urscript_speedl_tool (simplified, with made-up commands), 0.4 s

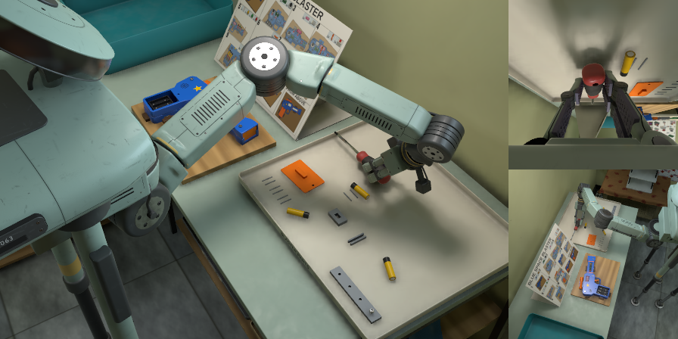R 258 955 950, -29 81 51, -87 0 -49, 32. Base. Camera 1004, -2 71 71, 100 3 0

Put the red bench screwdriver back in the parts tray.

speedl(in_tool([0.015, 0.001, 0.024, 0.00, 0.00, 0.00]), a=5)
rq_move(254)
set_base([0.000, 0.000, 0.000])
